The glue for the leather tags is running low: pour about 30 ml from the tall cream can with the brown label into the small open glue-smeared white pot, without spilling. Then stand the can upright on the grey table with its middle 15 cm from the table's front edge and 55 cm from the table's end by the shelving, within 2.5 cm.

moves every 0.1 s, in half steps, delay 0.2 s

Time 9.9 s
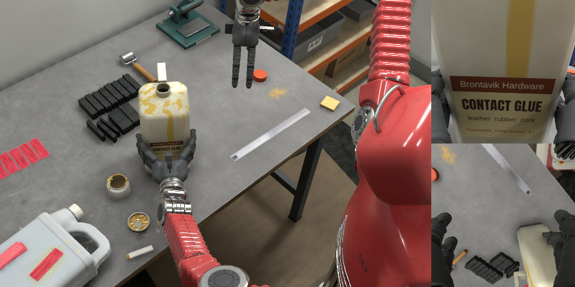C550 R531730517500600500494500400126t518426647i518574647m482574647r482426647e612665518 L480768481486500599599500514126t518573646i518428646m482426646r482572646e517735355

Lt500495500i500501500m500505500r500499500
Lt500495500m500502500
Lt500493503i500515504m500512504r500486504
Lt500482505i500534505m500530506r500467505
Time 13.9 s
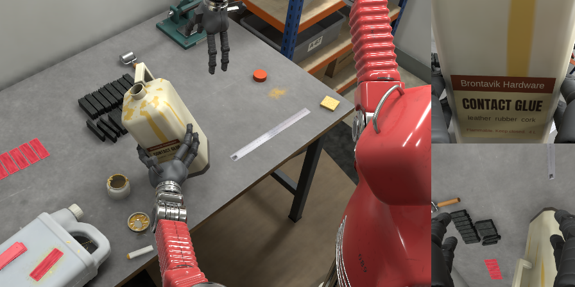C550 R504722522486599506547512413126t518426647i518574647m482574647r482426647e596666520 L483753466495502600589455505121t518568648i518432647m482432647r482568647e508717338

R438494498509464509500 L504504474503506464500
R437496494509464507500 L504502476503506464500
R437498494509464507500 L504504476503506464500
R437500492509464509500 L504506476501504464500
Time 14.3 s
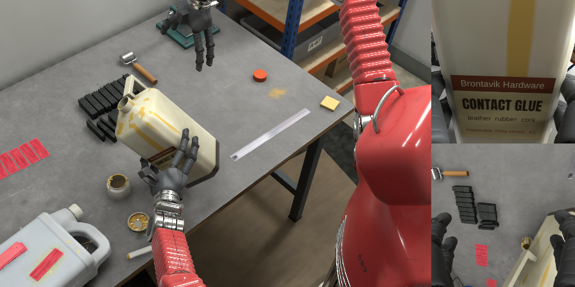C550 R491720521478597508568521430126t518426647i518574647m482574647r482426647e587665518 L484753460499501600575433501121t518568647i518431647m482432647r482568647e507714335

R437502490509464509500 L502508478501504464500
R437502488509464509500 L505512484501504464500
R438506485509464509500 L503518486501504464500
R436508484509464509500 L503522488501504462500
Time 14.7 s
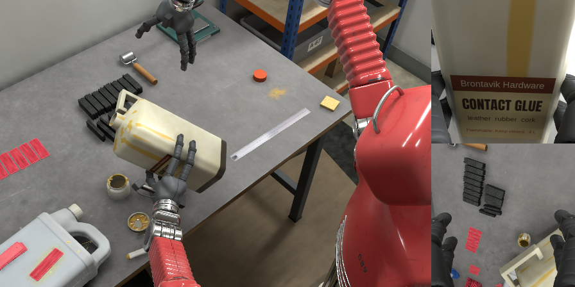C550 R478719519471596507583528452126t518426647i518574647m482574647r482426647e578664515 L485754455503500600555416499121t518568647i518431647m482432647r482568647e506712332

R438510483509464507500 L501524488499502462500
R438512481511464507500 L501524490499502462500
R440514479511464509500 L501524492499502464500
R440516477509466509500 L502526496499502464500
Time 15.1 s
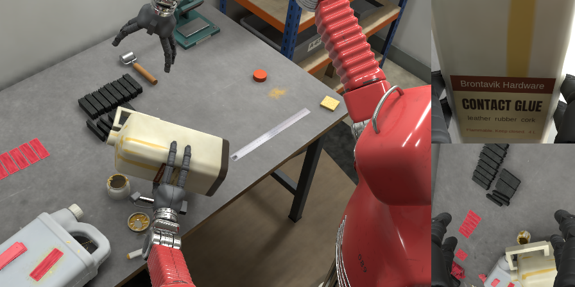C550 R464720515465594505591535477126t518426647i518574647m482574647r482426647e568665511 L486759452505501600530405499121t518568647i518431647m482431647r482568647e506712331

R442518479509466509500 L500528500499500464500e501522490
R444520477509466509500 L500526502499500466500e501524490
R446522477509466511500 L500524500499500468500
R446526475509468511500 L500518502500500476500
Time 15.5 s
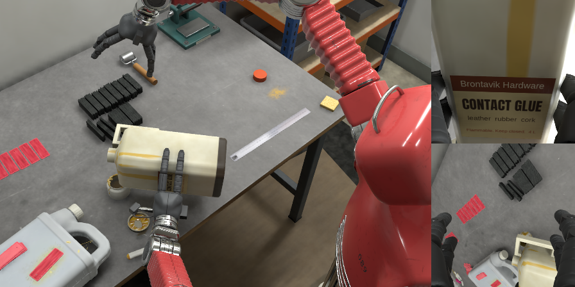C550 R451723510458591502591541504126t518426647i518574647m482574647r482426647e559668508 L486764451506500600503400500121t518568647i518431647m482432647r482568647e507715332

R448528477509468509500 L500514504501500486500e501510488
R448528475509468509500
R450530474509468511500
R452534476509470511500
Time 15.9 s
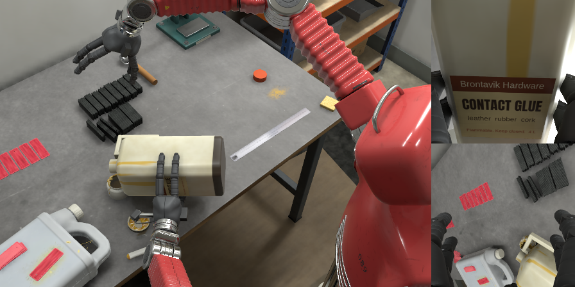C550 R438729503452588496583546532126t518426647i518574647m482574647r482426647e548674504 L486768450506500600487401501121t518568647i518431647m482431647r482568647e507720332

R454536478507472511500
R456538478509472511500
R460538479509474511500
R468532483507478509500
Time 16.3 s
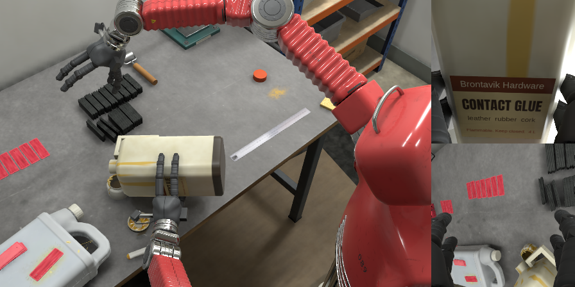C550 R429735498448585491572549549126t518426647i518574647m482574647r482426647e543679501 L486768450506500600488401501121t518568647i518431647m482432647r482568647e507719332

R477526490505484508500
R488514495
R496506498500498502500
hold
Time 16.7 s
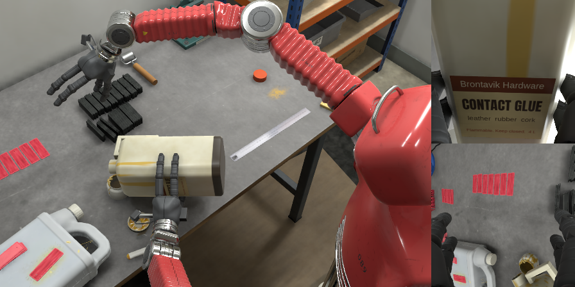C550 R423741495444582488561550561126t518426647i518574647m482574647r482426647e538686499 L486768451506500600488401501121t518568647i518431647m482432647r482568647e507719332

hold
hold
hold
R500502504
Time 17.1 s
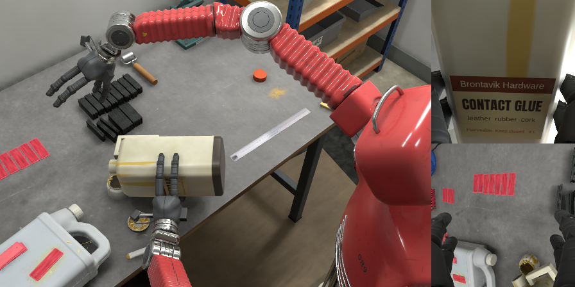C550 R423741494444582488560551562126t518426647i518574647m482574647r482426647e537686499 L486768451506500600488401501121t518568647i518431647m482432647r482568647e507719332

L502500502
R500504504
hold
L500500500
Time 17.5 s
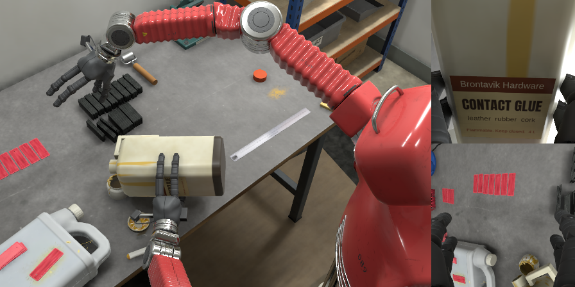C550 R423741495444582488560551562126t518426647i518574647m482574647r482426647e537686499 L486768451506500600488401501121t518568647i518431647m482432647r482568647e507719332

hold
hold
hold
hold
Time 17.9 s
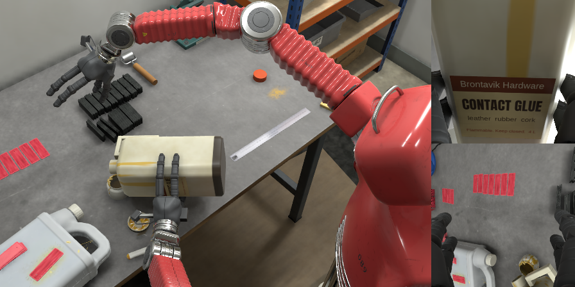C550 R423741495444582488560551562126t518426647i518574647m482574647r482426647e537686499 L486768450506500600488401501121t518568647i518431647m482432647r482568647e507719332

hold
hold
hold
hold
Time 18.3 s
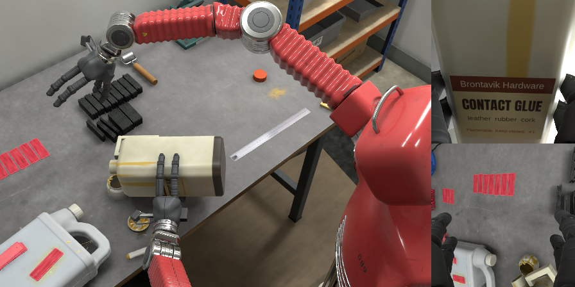C550 R423741495444582488560551562126t518426647i518574647m482574647r482426647e537686499 L486768450506500600488401501121t518568647i518431647m482432647r482568647e507719332

hold
hold
hold
hold
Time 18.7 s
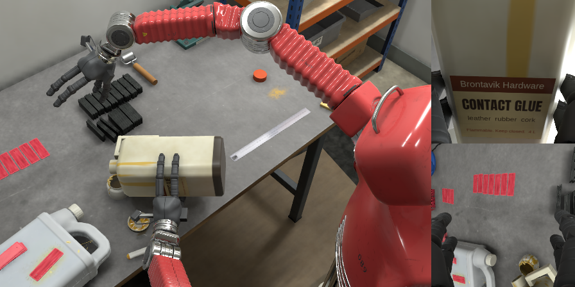C550 R423741495444582488560551562126t518426647i518574647m482574647r482426647e537686499 L486768450506500600488401501121t518568647i518431647m482432647r482568647e507719332

hold
hold
hold
hold
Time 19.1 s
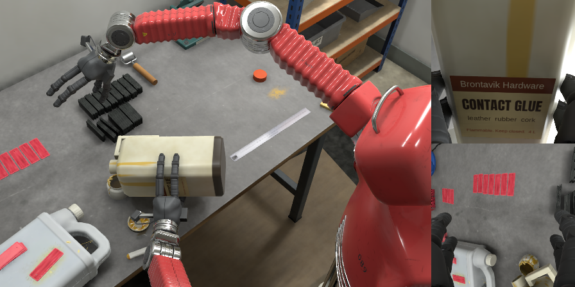C550 R423741495444582488560551562126t518426647i518574647m482574647r482426647e537686499 L486768450506500600488401501121t518568647i518431647m482432647r482568647e507719332

hold
Lt501472503i499548501m499549501r499453501
hold
hold
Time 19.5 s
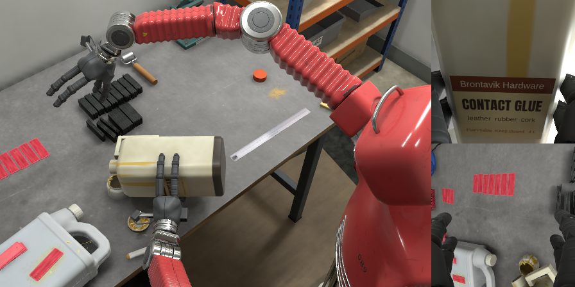C550 R423741495444582488560551562126t518426647i518574647m482574647r482426647e537686499 L486768450506500600488401501121t519568647i518431647m482432647r482568647e507719332

hold
hold
hold
hold
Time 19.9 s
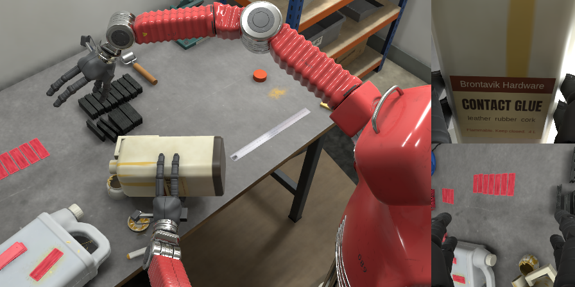C550 R423741495444582488560551562126t518426647i518574647m482574647r482426647e537686499 L486768450506500600488401501121t519568647i518431647m482432647r482568647e507719332

hold
hold
hold
hold
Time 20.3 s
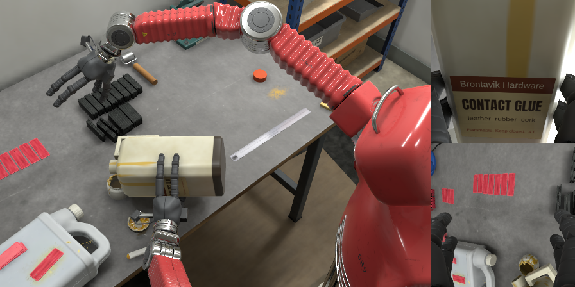C550 R423741495444582488560551562126t518426647i518574647m482574647r482426647e537686499 L486768450506500600488401501121t519568647i518431647m482432647r482568647e507719332

hold
hold
hold
hold
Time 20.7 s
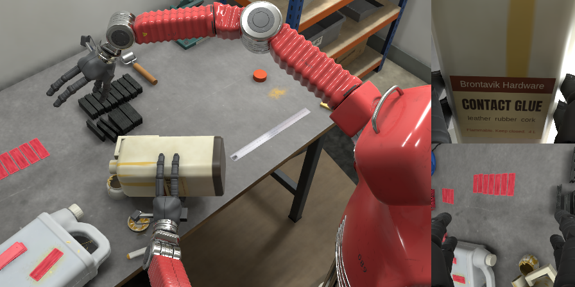C550 R423741495444582488560551562126t518426647i518574647m482574647r482426647e537686499 L486768450506500600488401501121t519568647i518431647m482432647r482568647e507719332

hold
hold
hold
hold
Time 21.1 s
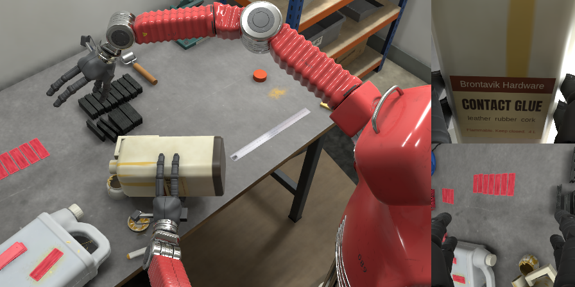C550 R423741495444582488560551562126t518426647i518574647m482574647r482426647e537686499 L486768450506500600488401501121t519568647i518431647m482432647r482568647e507719332

hold
hold
hold
hold
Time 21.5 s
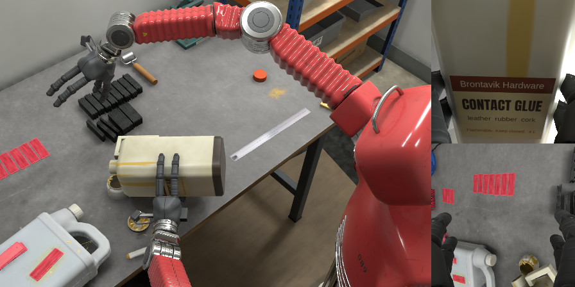C550 R423741495444582488560551562126t518426647i518574647m482574647r482426647e537686499 L486768450506500600488401501121t519568647i518431647m482432647r482568647e507719332

hold
hold
hold
L502500502500500498500
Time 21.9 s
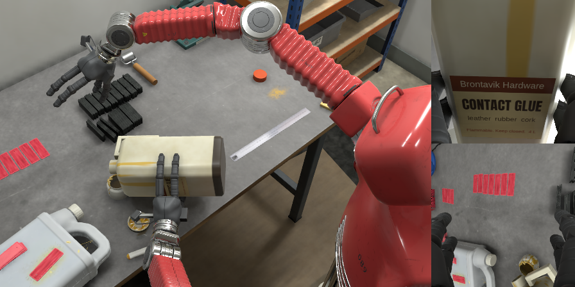C550 R423741495444582488560551562126t518426647i518574647m482574647r482426647e537686499 L486768450506500600488401501121t519568647i518431647m482432647r482568647e507719332

L502500502500500496500
L502500502501500494500
L502500500501500490500
L500500500501500490500
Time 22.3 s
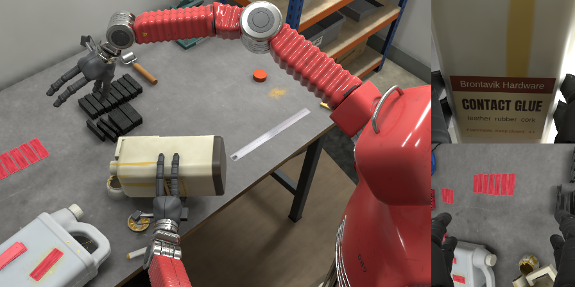C550 R423741495444582488560551562126t518426647i518574647m482574647r482426647e537686499 L486768450506500600485401501121t519568647i518431647m482432647r482568647e507719332

L496500502501500490500
L496500502501500492500
L498500502499500494500
hold
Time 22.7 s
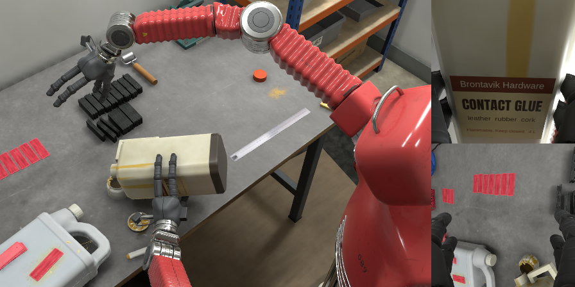C550 R423741495444582488560551562126t518426647i518574647m482574647r482426647e537686499 L486768450506500600477403501121t519568647i518431647m482432647r482568647e507719332

hold
hold
hold
hold
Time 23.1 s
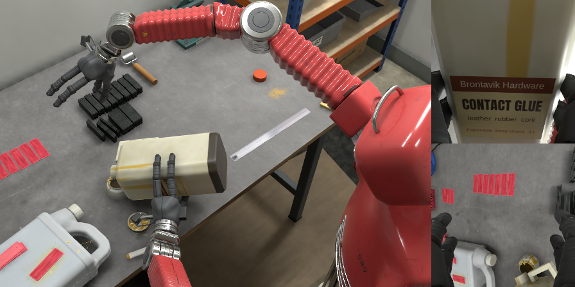C550 R423741495444582488560551562126t518426647i518574647m482574647r482426647e537686499 L486768450506500600475403502121t519568647i518431647m482432647r482568647e507719332

hold
hold
Lt499472503m500550501
hold
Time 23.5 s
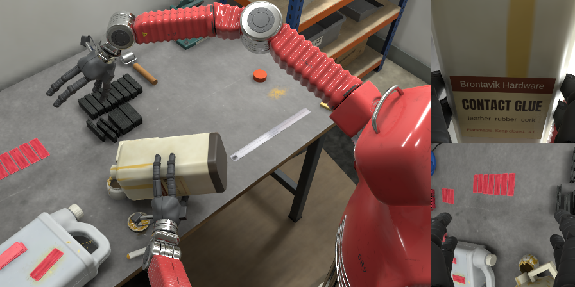C550 R423741495444582488560551562126t518426647i518574647m482574647r482426647e537686499 L486768450506500600475403502121t519568647i518431647m482432647r482568647e507719332

hold
hold
hold
hold
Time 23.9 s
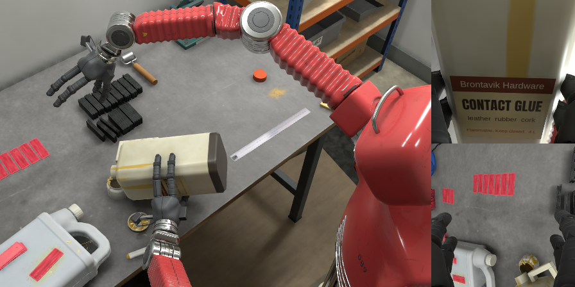C550 R423741495444582488560551562126t518426647i518574647m482574647r482426647e537686499 L486768450506500600475403502121t518568647i518431647m482432647r482568647e507719332

hold
hold
hold
hold
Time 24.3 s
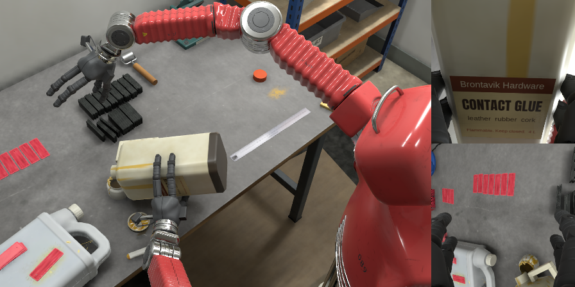C550 R423741495444582488560551562126t518426647i518574647m482574647r482426647e537686499 L486768450506500600475403502121t518568647i518431647m482432647r482568647e507719332

hold
hold
hold
hold
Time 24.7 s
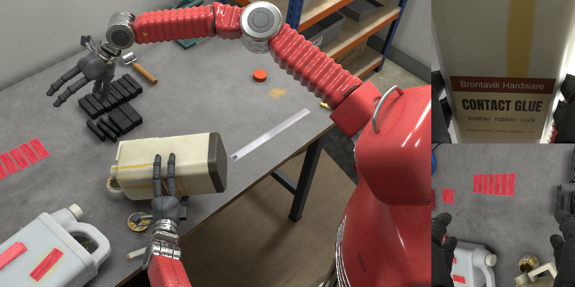C550 R423741495444582488560551562126t518426647i518574647m482574647r482426647e537686499 L486768450506500600475403502121t518568647i518431647m482432647r482568647e507719332

hold
hold
hold
hold
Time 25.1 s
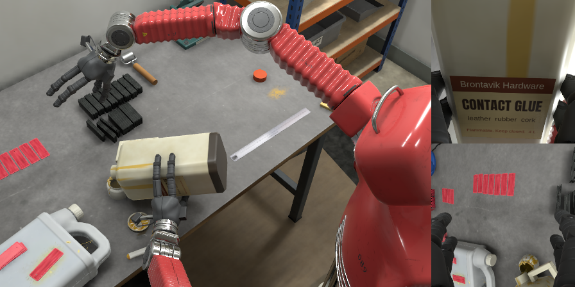C550 R423741495444582488560551562126t518426647i518574647m482574647r482426647e537686499 L486768450506500600475403502121t518568647i518431647m482432647r482568647e507719332

hold
hold
hold
hold
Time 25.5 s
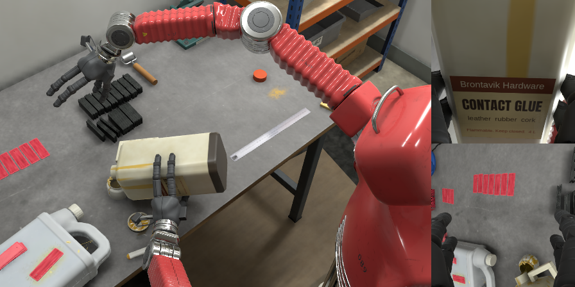C550 R423741495444582488560551562126t518426647i518574647m482574647r482426647e537686499 L486768450506500600475403502121t518568647i518431647m482432647r482568647e507719332

hold
hold
hold
hold
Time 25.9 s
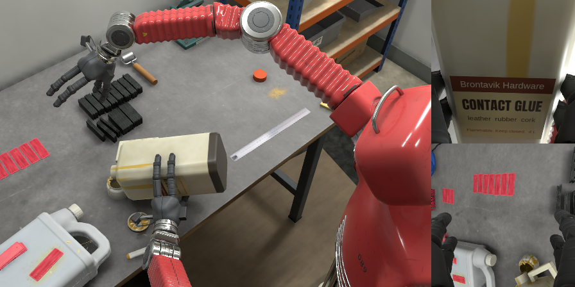C550 R423741495444582488560551562126t518426647i518574647m482574647r482426647e537686499 L486768450506500600475403502121t518568647i518431647m482432647r482568647e507719332

hold
hold
hold
hold
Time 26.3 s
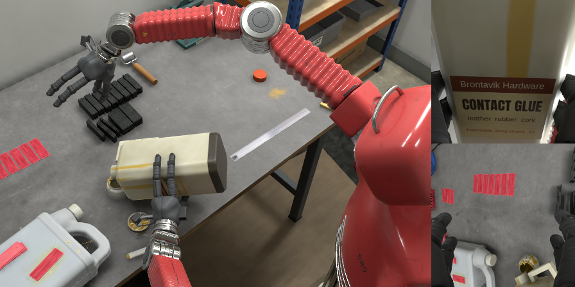C550 R423741495444582488560551562126t518426647i518574647m482574647r482426647e537686499 L486768450506500600475403502121t518568647i518431647m482432647r482568647e507719332

hold
hold
hold
hold
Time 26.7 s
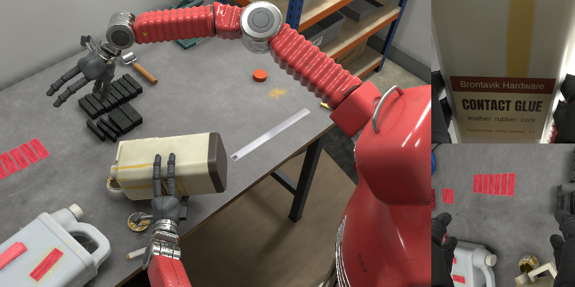C550 R423741495444582488560551562126t518426647i518574647m482574647r482426647e537686499 L486768450506500600475403502121t518568647i518431647m482432647r482568647e507719332

hold
hold
hold
hold
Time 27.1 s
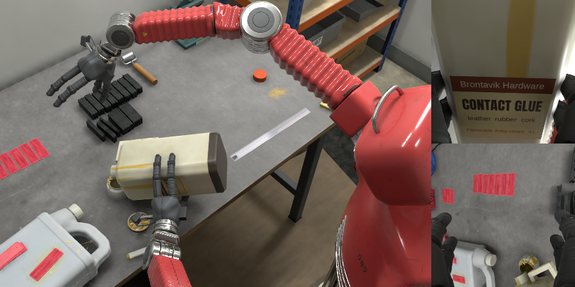C550 R423741495444582488560551562126t518426647i518574647m482574647r482426647e537686499 L486768450506500600475403502121t518568647i518431647m482432647r482568647e507719332

hold
hold
hold
hold
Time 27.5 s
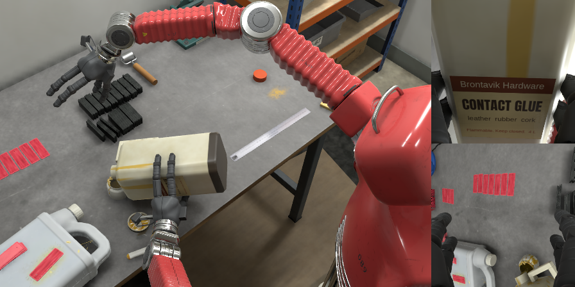C550 R423741495444582488560551562126t518426647i518574647m482574647r482426647e537686499 L486768450506500600475403502121t518568647i518431647m482432647r482568647e507719332

hold
hold
hold
hold
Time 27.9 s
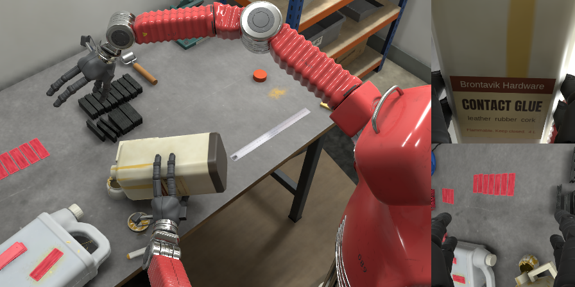C550 R423741495444582488560551562126t518426647i518574647m482574647r482426647e537686499 L486768450506500600475403502121t518568647i518431647m482432647r482568647e507719332

hold
hold
hold
hold
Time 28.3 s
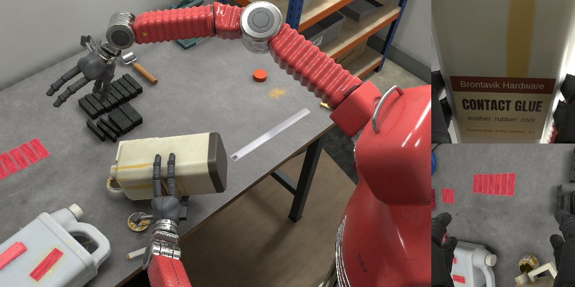C550 R423741495444582488560551562126t518426647i518574647m482574647r482426647e537686499 L486768450506500600475403502121t518568647i518431647m482432647r482568647e507719332

hold
hold
hold
hold
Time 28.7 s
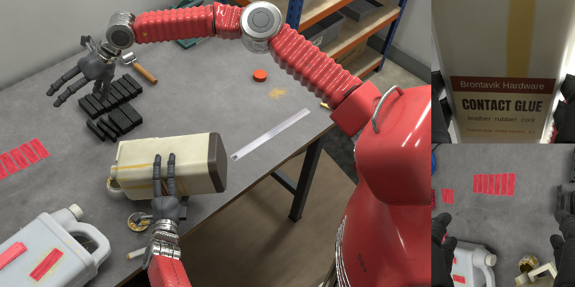C550 R423741495444582488560551562126t518426647i518574647m482574647r482426647e537686499 L486768450506500600475403502121t518568647i518431647m482432647r482568647e507719332

hold
hold
hold
hold
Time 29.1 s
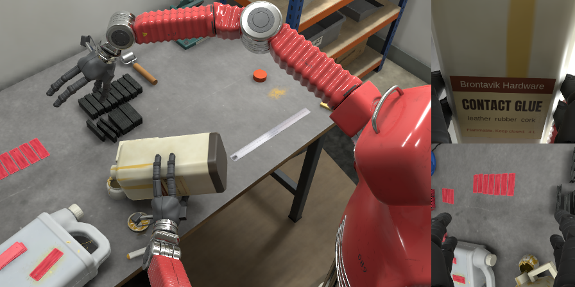C550 R423741495444582488560551562126t518426647i518574647m482574647r482426647e537686499 L486768450506500600475403502121t518568647i518431647m482432647r482568647e507719332

hold
Lt500473503i500549501m500551501r500454501
L500502502502500504500
L502514502501500516500
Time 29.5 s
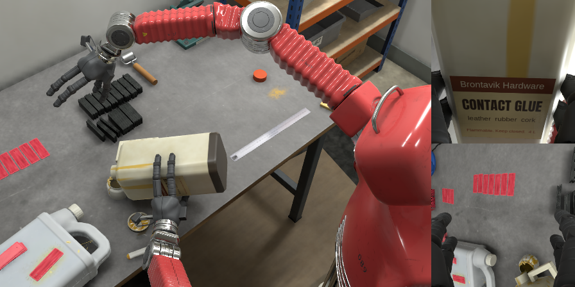C550 R423741495444582488560551562126t518426647i518574647m482574647r482426647e537686499 L486768450506500600475403502121t518568647i518431647m482432647r482568647e507719332

L506526501502500526500
L504514502502500522500
L502494502501500516500
L500482502501500514500
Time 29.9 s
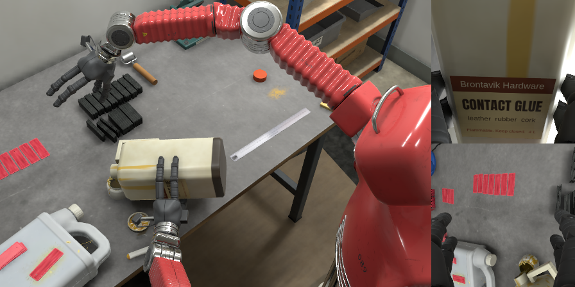C550 R423741495444582488560551562126t518426647i518574647m482574647r482426647e537686499 L487771450506500600486401501121t519568647i518431647m482432647r482568647e507721332

L500484502503500512500
L500490502503500508500
hold
hold
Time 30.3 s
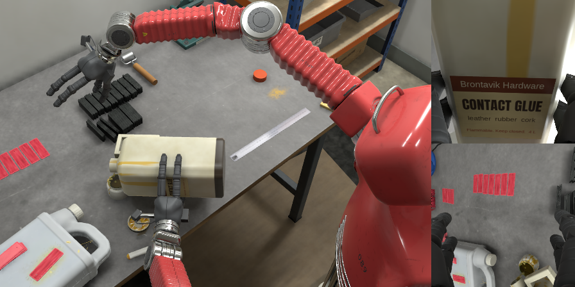C550 R423741495444582488560551562126t518426647i518574647m482574647r482426647e537686499 L487768450506500600494400500121t518568647i518431647m482432647r482568647e507720331

hold
hold
hold
hold
